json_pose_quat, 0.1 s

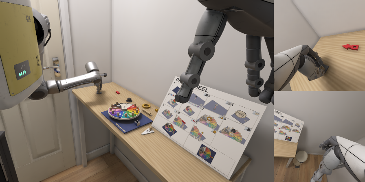R 514 -333 438, 0 0 -100, 100 0 0, 104, tips 9 -10 133, 25 112 135, 7 113 135, -11 113 131. L 284 690 36, 1 8 -100, -13 -99 -8, 16, tips 16 -34 134, 26 -66 136, 7 -66 136, -11 -43 71. Base. Camera 359 -525 519, 17 91 -38, 99 -16 5
{"right": {"position": [0.514, -0.333, 0.438], "rotation": [0.001, -0.707, -0.707, 0.000], "gripper": 0.104, "thumb": [0.009, -0.010, 0.133], "index": [0.025, 0.112, 0.135], "middle": [0.007, 0.113, 0.135], "ring": [-0.011, 0.113, 0.131]}, "left": {"position": [0.284, 0.690, 0.036], "rotation": [0.042, -0.997, 0.065, -0.001], "gripper": 0.016, "thumb": [0.016, -0.034, 0.134], "index": [0.026, -0.066, 0.136], "middle": [0.007, -0.066, 0.136], "ring": [-0.011, -0.043, 0.071]}, "base": [0.000, 0.000, 0.000]}

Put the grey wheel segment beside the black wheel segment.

{"left": {"position": [0.284, 0.691, 0.025], "rotation": [0.042, -0.997, 0.066, -0.001], "gripper": 0.007, "thumb": [0.016, -0.037, 0.135], "index": [0.026, -0.060, 0.136], "middle": [0.007, -0.061, 0.136], "ring": [-0.011, -0.044, 0.071]}}
